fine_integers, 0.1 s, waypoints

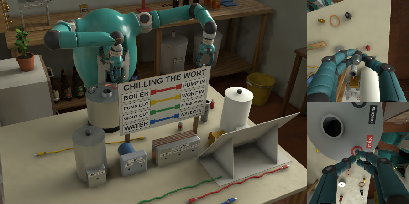R 345 -59 1017, -5 -5 -100, -99 -9 5, 2, tips 0 -13 145, 12 9 147, -12 3 145. L 401 455 1020, 5 -8 -100, 26 96 -7, 11, tips 0 15 145, 12 -15 147, -12 -12 146. Base. Camera 1815 -509 1877, -76 35 -55, 40 91 2
34467,-5879,101702,22706,-20729,-2,176,0,-1289,14512,1152,886,14726,-1151,308,14511,40097,45527,101990,4012,30502,-1184,1121,0,1502,14510,1152,-1456,14650,-1151,-1201,14559,0,0,0

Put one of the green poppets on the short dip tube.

34467,-5879,101302,22757,-20757,-71,0,0,-914,14386,1152,123,14434,-1152,299,14514,40006,45547,102045,4013,30504,-1177,0,0,350,14043,1152,-281,14167,-1152,-586,14358,22,-42,4
